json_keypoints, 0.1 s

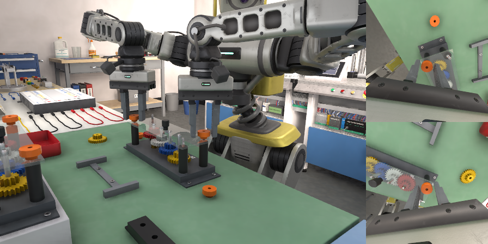R 354 -109 99, 0 0 -100, 42 -91 0, 35. L 340 121 99, 0 -1 -100, 72 -70 1, 35. Base. Camera 817 516 285, -70 -67 -26, -69 72 0
{"right": {"points": [354.5, -109.0, 218.6, 342.5, -84.2, 98.6, 366.0, -134.2, 98.6]}, "left": {"points": [339.9, 122.1, 219.1, 360.1, 102.3, 99.3, 320.5, 140.6, 98.9]}, "base": [0.0, 0.0, 0.000]}

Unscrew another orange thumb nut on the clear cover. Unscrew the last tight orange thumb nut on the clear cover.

{"right": {"points": [354.6, -109.1, 218.6, 354.7, -81.6, 98.6, 353.8, -136.8, 98.6]}, "left": {"points": [340.3, 122.2, 219.1, 350.0, 95.6, 99.2, 330.7, 147.3, 98.9]}, "base": [0.0, 0.1, 0.000]}
